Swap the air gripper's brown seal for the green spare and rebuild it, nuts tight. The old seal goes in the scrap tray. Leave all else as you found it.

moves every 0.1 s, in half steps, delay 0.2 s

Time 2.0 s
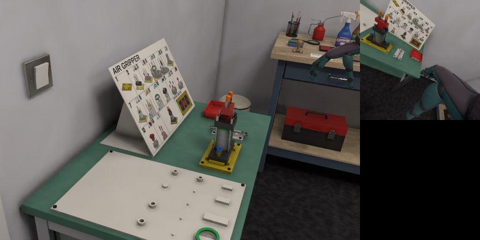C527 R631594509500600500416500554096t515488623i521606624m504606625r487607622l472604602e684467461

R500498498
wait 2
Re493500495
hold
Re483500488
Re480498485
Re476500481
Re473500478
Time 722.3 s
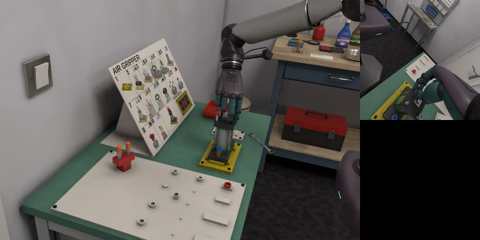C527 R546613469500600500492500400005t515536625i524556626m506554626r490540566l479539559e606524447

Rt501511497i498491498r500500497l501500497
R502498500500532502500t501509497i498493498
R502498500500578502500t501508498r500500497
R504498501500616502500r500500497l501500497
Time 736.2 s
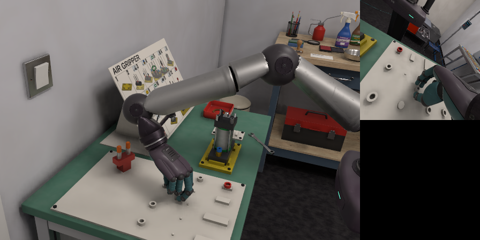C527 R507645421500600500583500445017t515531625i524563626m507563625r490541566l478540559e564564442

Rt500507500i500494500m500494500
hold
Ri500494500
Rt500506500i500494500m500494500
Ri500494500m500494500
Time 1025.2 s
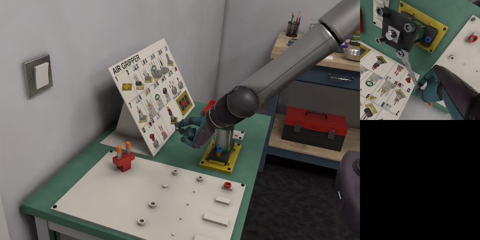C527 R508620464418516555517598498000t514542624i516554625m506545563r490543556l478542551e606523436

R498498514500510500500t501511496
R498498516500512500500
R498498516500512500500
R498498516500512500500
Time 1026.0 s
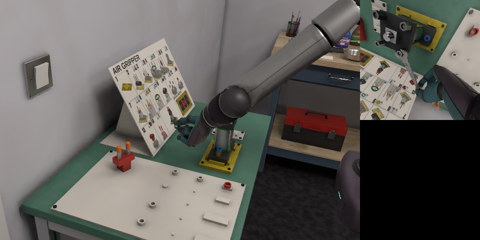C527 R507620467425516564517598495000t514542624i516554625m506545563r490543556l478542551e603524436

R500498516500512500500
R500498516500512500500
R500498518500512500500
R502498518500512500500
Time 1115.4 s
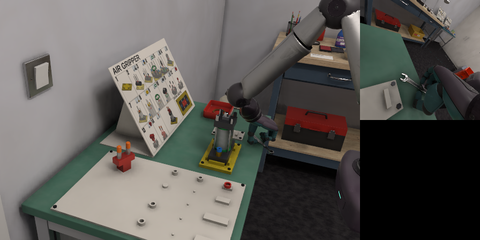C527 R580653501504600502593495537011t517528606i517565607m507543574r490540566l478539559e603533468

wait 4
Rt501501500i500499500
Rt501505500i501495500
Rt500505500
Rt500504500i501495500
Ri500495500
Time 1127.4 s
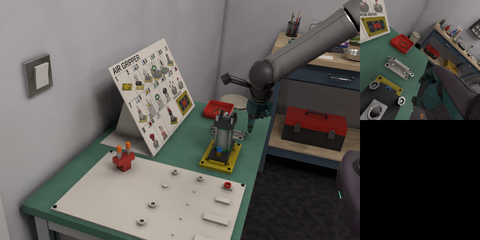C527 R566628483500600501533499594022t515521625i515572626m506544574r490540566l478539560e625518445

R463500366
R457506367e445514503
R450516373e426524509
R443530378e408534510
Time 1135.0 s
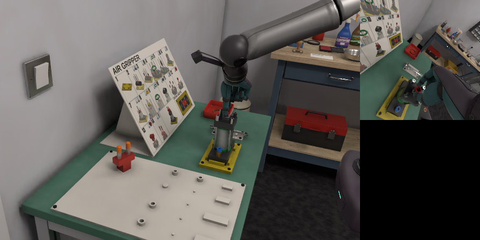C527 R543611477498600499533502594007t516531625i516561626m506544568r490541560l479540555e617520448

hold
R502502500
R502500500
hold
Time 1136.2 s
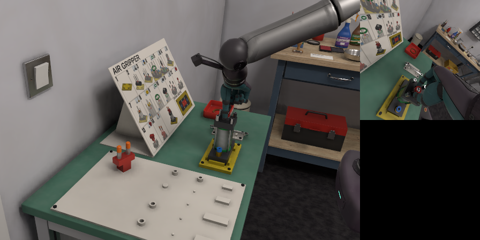C527 R543613477498600499533502594009t515529625i516562626m506544568r490541560l479540555e616520449

Rt499497499i499505499m500501503r500501503
Rt500501500m500500502r499501503
Ri500499500m500500502r500500502l500500502
Rm500500502r500500502
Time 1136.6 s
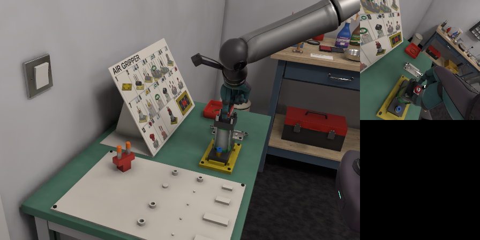C527 R543613477498600499533502594020t515522624i515570625m506545570r491541563l479540557e616520449

Rt500501500m500500502l500500502
Rm500500502r500500502
Rr500499501l500499501
Rm500500502
hold
R502490500
R502476500
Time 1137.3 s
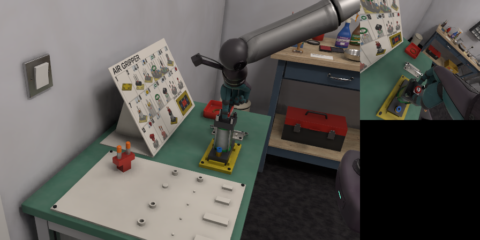C527 R543613477498600499533502594018t515524624i515570625m506544574r490540566l478539559e616520449

R502462500
R504454501
R504458501
hold
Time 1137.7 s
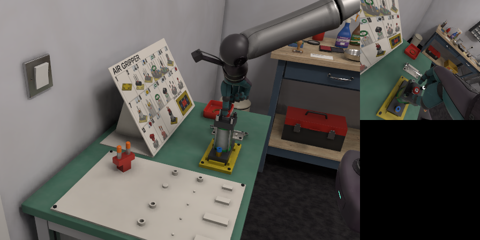C527 R543608477498600499533502594018t515524624i515570625m506544574r490540566l478539559e618520448

hold
hold
hold
hold
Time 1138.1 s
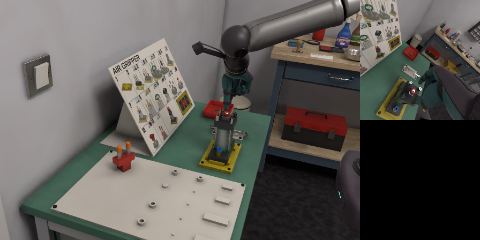C527 R543605477498600499533502594018t515524624i515570625m506544574r490540566l478539559e619519447

R502498500t500499500i500501500
Rt499492502i500510502m499499510r500499505l501500501
Rt499479502i500523502m498513535r499501525l501498515
Rt500469500i502527500m497544548r497526550l499510538
Rt501472497i503524497m498559539r496554551l493541547
Ri506515497m500543518r498564530l492562530
Rt500492498m501523501r500538508l494552507
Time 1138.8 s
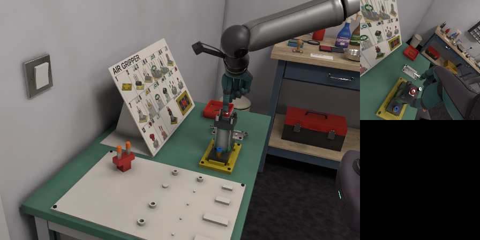C527 R543605477498600499533502594066t515500626i516595627m504567618r489549605l479540586e619519447

Rm500511499r501518498l498527495
Rm500508499r500508498l501510496
R499498496500496500500t500511501i500484501m500488500r500492499l501485504
R489498489500490500500m500488500r500490499l501491504
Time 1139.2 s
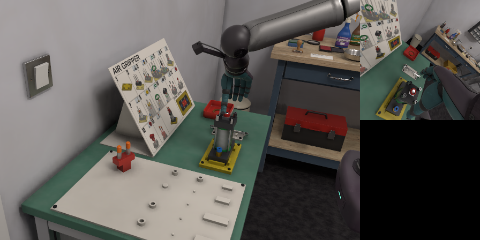C527 R543605477498600499533502594096t515488623i521606624m504604625r488601623l471600605e619519447

R477498479500480500500t500515501i500486501m500488500r500489500l500489504
R462498467500470500500t500512500i500488500m500488500r500489500l500492500
R449500457502460500500t500512500i500488500m500488500r500488500
R442500452502454500500t500512500i500490500m500488500r500489500
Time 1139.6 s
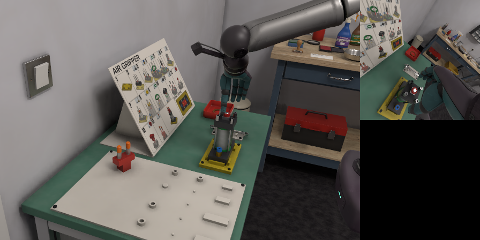C527 R541605475499600499527502596075t515502624i521589625m504592625r488593622l473587610e619519447

R438498450502452500500t500504500i499500500m500500499r500493500l499501499
R438498448500450500500t500508500i500498500m500499500r500495500l500500499
R438498448500450500500t500503500m500497500r500497500
R436500447500450500500t500500499i500499500m500499501e476510511
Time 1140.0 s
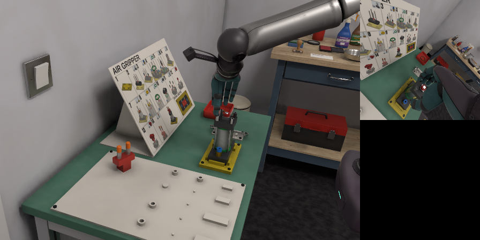C527 R531605467499600499503501600053t515513625i521580626m504582625r488580622l472580609e615520447

R434502451502450500500t500504500i500496500m500497500e474512515
R433504455502450500500t500502500i500498500m500499500
R424512460500452500500t500507500i500496500
R408520462500454502500t500499500i500501500m500498500
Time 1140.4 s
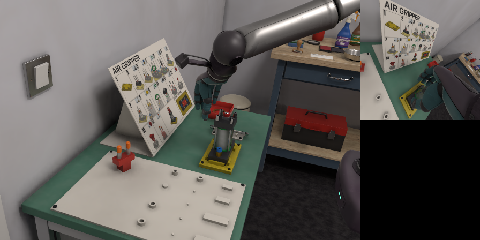C527 R521605459500600500475500597047t515516624i521577626m504579625r488578622l473580609e611522449

R391532470500458502500m500499500
R378542478500462502500
R371550485500464502500e400570525
R368554491500466502500e398580523
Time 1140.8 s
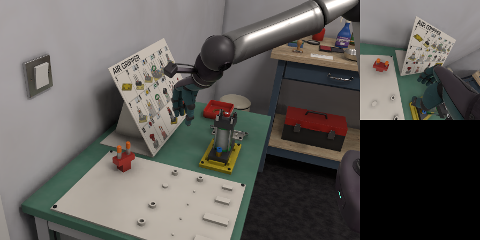C527 R505609454500600500452500588045t515518624i521577626m504578625r488578622l473580609e600528452

R370556493500466502500e401586519
R374554494500468502500e406588512
R392548496500470502500e419582506
R414538497500476502500e437570502
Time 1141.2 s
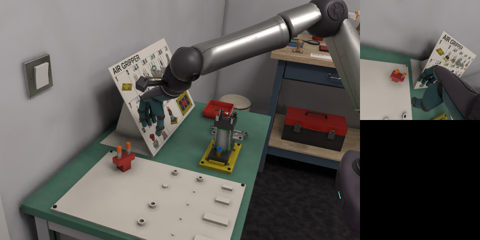C527 R484617452501600500436501577046t515517624i521577626m504578625r488578622l473580609e584541455

R442524499e458550501
R468512500502492502500
hold
hold
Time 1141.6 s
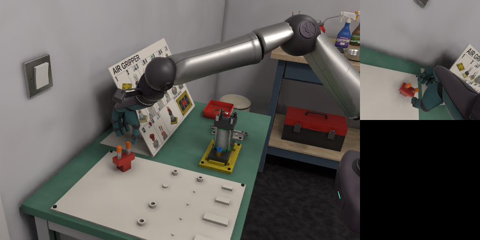C527 R470623451501600500427501568046t515517624i521577626m504578625r488578622l473580609e576550455

hold
hold
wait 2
R504512502
R504526501
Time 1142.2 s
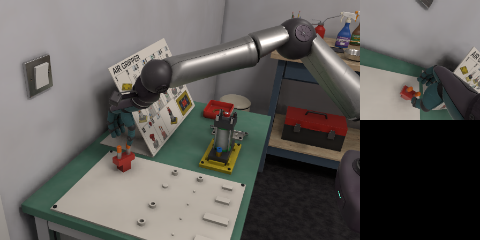C527 R469624451500600500426500568046t515517624i521577626m504578625r488578622l473580609e575551455

R502546500
R500558500498500502500
R502562500
R502560500
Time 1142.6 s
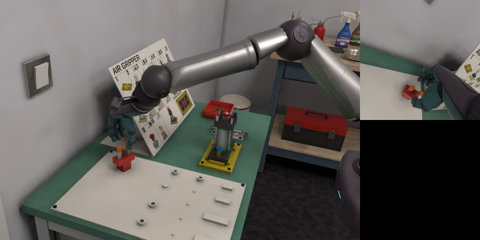C527 R469630451500600500426500568046t515517624i521577626m504578625r488578622l473580609e574552455

R502548500
R502536500
R502522500
hold
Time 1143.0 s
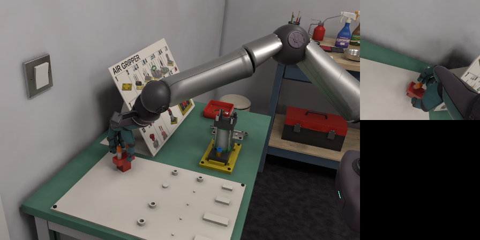C527 R469639451500600499426500568046t515517624i521577626m504578625r488578622l473580609e572555455

hold
R504500501
hold
hold
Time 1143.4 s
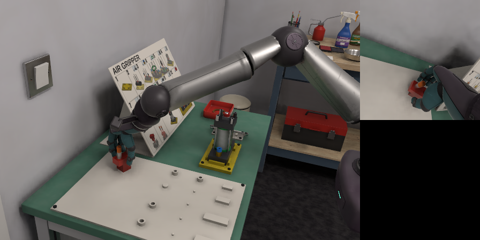C527 R469640451499600499426500568046t515517624i521577626m504578625r488578622l473580609e572555455

Rt500505500i500495500m500495500r500495500l500494500
hold
Ri500494500m500495500r500495500l500494500
Rt500504500i500494500m500495500r500495500l500495500
Rt500504500i500494500m500495500r500495500l500495500
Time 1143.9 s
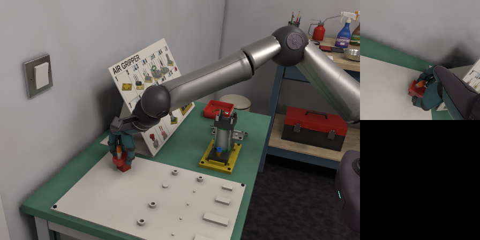C527 R469640451499600499426500568037t515521624i521572626m504573625r488573622l473574609e572555455

Ri500494500m500495500r500495500l500495500
Rt500504500i500494500m500495500r500495500l500495500
Rt500504500i500499500m500495500r500495500l500495500
Rt500499500m500495500r500494500l500496500
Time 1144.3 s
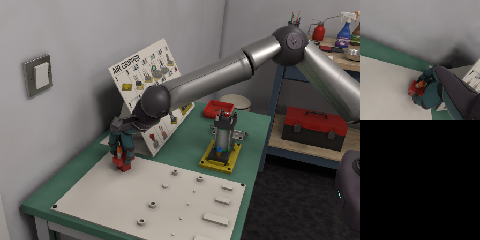C527 R469640451499600499426500568028t515524624i521566626m504567625r488567622l473568609e572555455

Rt500507498i500494498m500498499l500495500
Rt501521494i500487496m500496498r500497499
Rt502534488i499482494m500494497r500496498
Rt503536486i499481494m500492497r500495498
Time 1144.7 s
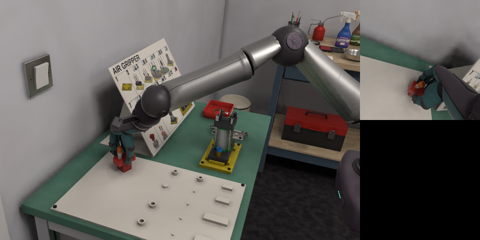C527 R469640451499600499426500568025t516525624i521564625m504565625r487563622l472562609e572555455

Ri499480493l500499500
Rt502534486m501491496
Ri499478492
hold
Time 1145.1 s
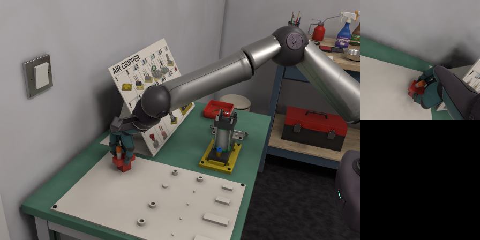C527 R469640451499600499426500568023t517527624i521565626m504565625r487563622l472561609e572555455

hold
R502484502
R502468500e505496505
R508440501e515482506
R520418501e527466508
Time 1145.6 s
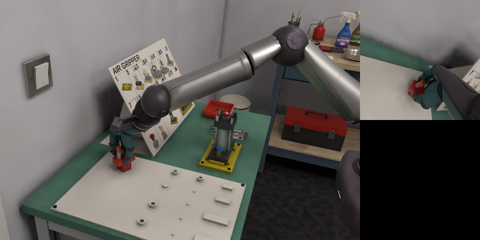C527 R469639451499600499426500568023t517527624i521565626m505564625r487563622l472561609e572555455

R550408502
R580406504
R604410503
R618414505
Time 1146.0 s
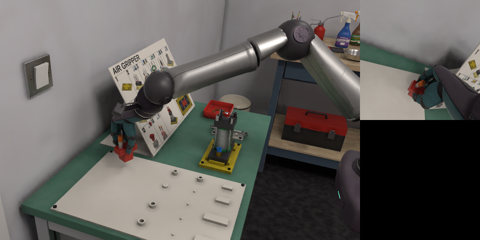C527 R473628451499600499426500568023t517527624i521565626m505564625r487563622l472561609e580546457

R623416504t500534486r501495498e613414502
R625418504e617420497
R624418506
R624422508
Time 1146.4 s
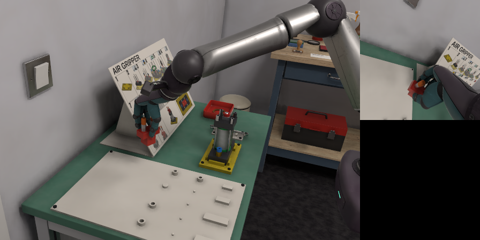C527 R491614451499600500426499568023t516527624i521565626m505564625r487563622l472561609e597532457

R623430518500496498500
R621440530500490498500
R613458545500480498500
R605472558500472498500
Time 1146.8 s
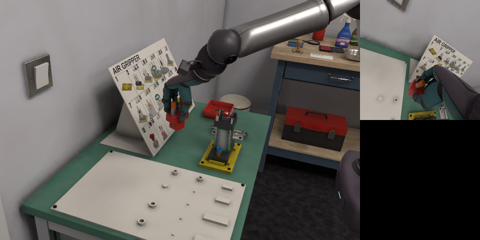C527 R510602453499600500426499567023t516527624i521565626m505565625r487564622l472561609e619521452

R598486567500466498500
R594492573500464498500
R591496574500464500500
R585496575500464500500
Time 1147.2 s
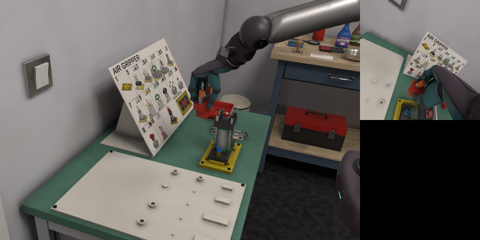C527 R527598461500600499416500555023t516527624i521565626m505565625r487564622l472561609e636516442

R572498566500470500500
R556498554500474502500
R536496533
R520496519
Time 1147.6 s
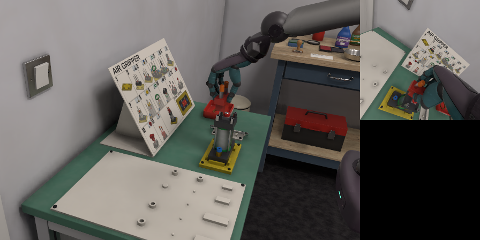C527 R540598472501600499408501539023t516527624i521565626m505565625r487564622l472561609e642515431

R509496507
hold
hold
hold
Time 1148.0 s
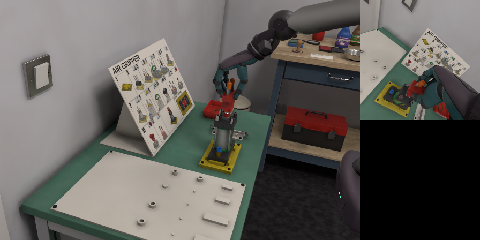C527 R543597475500600499406500534023t516527624i521565626m505565625r487564622l472561609e642515429

hold
R502502500500496500500
R502508500500492502500
R502512500500490502500
R502516500500490502500
R502518500500494502500
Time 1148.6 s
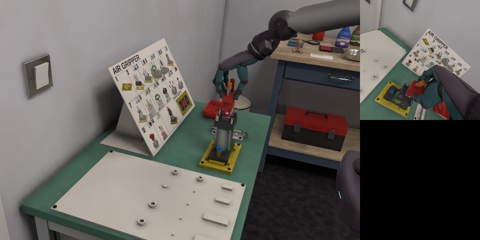C527 R543598475500600499405500531023t516527624i521565626m505565625r487564622l472561609e642515430

R502518500t499534486m500491497
R502514500
hold
hold
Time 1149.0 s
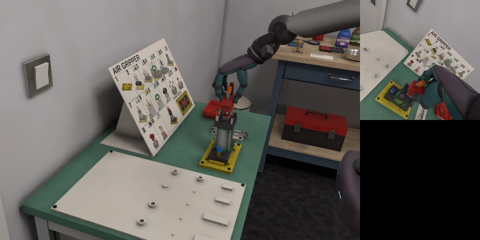C527 R543601475499600499404499528023t515527624i521565626m504565625r487564622l472561609e641515432

hold
hold
R502500500
R502504500
R502510500
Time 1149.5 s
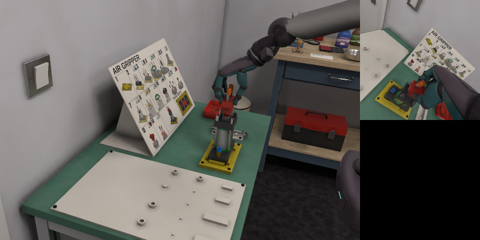C527 R543602475499600499404499528023t515527624i521565626m504565625r487564622l472561609e641515432

R502512500
R502512500
R502512500498500502500
R502510498
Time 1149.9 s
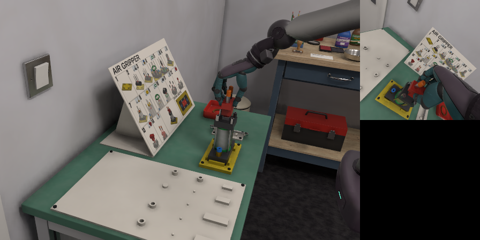C527 R543604475499600499404499528023t515527624i521565626m504565625r487564622l472561609e641515434

hold
R502502500
hold
hold
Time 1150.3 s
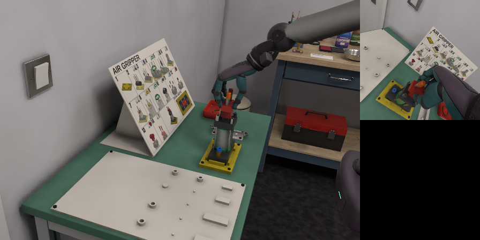C527 R543605475498600498404499528023t515527624i521565626m504565625r487564622l472561609e641515435

R502502500
R502504500
R502508500t501533486r501495498
R502510500e502500516
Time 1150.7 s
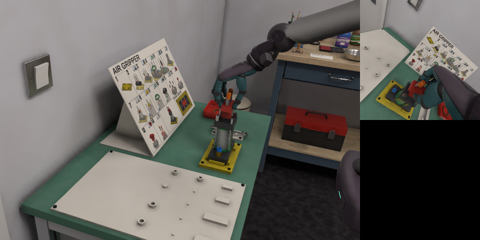C527 R543606475498600498404499528023t515527624i521565626m504565625r487564622l472561609e641515435

R502512500
R504514501
R504514501
R504516501
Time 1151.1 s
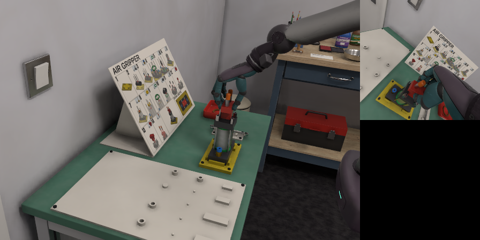C527 R543606475498600498404498528023t515527624i521565626m504565625r488564621l472561609e641515437

R502518500
R502520500
R504522501
R504520501t504534486i499479492r500496499
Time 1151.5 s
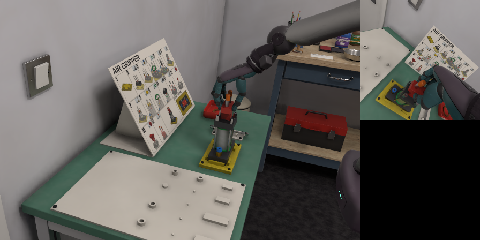C527 R542607475498600498404498528023t515527624i521564626m504565625r488564621l472561609e641515438

hold
hold
R504510501
R504506501
hold
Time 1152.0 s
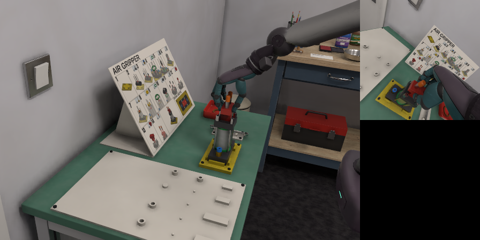C527 R543608475498600498404498528023t516527624i521564625m504564625r487564621l472561609e641515439

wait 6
R504502501
R502498500
hold
hold
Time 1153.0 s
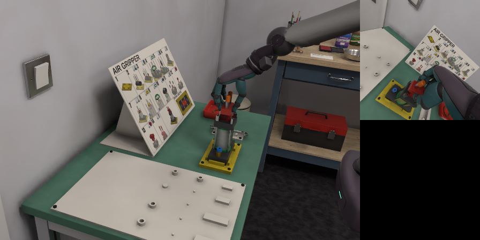C527 R543608475498600498404498528023t516527624i521564626m504565625r487564621l472561609e641515438

Rt502534487i499480493
hold
hold
hold
hold
R502498500
R502496500
hold
hold
R502496500
hold
hold
hold
hold
R502494500
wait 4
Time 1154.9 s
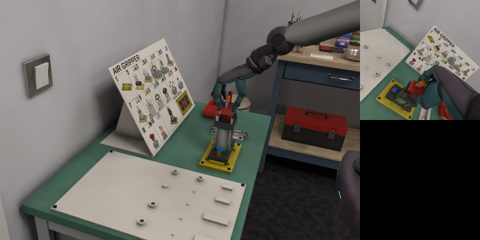C527 R543608475498600498404499528023t515527624i521565626m504565625r487564621l472561609e641515438

hold
hold
hold
hold
R502498500
Rt501534486m500491496
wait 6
R502498500t500525492i500485496m501493498r501497499
Rt500507498i500496499m500498499r500499500
Rt500499500i500501500m500501500r500501500l500501500
Rt500497500i499503500m500503500r500504500l500504500
Rt500496500i500506500m500505500r500506500l500507500
Rt500487500i500516499m500515500r500514500l498519501
R502500500t500489500i500512499m500512500l500513501
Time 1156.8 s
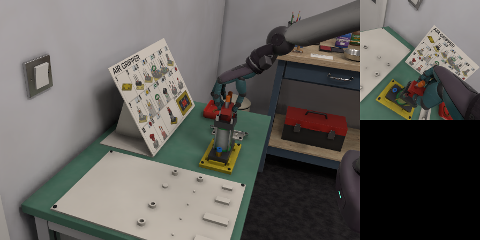C527 R543607475498600498404499528030t515523624i520568626m504568625r487568622l472564609e641515438

Rt500493500l501512500
Rt500499500i500501500l501505499
hold
hold
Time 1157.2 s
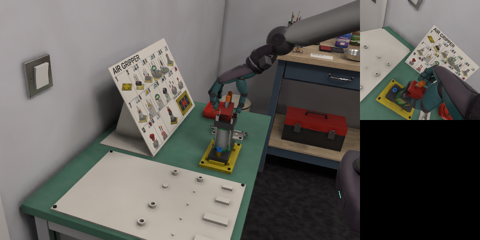C527 R543608475498600498404499528052t515513624i520580625m504580626r487580622l472580610e641515438

hold
R502482500
R502462500
R504432502
R504414502
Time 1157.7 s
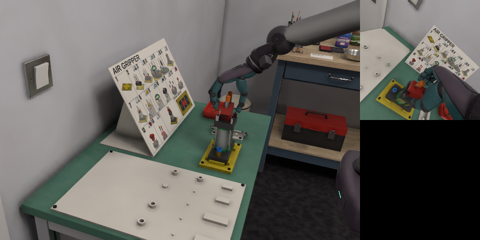C527 R543606475498600498404499528051t515514624i521580625m504580626r487580622l472581609e641515436

R510408515500510500500
R516414530500520498500
R526432548500532498500
R533448559502540498500
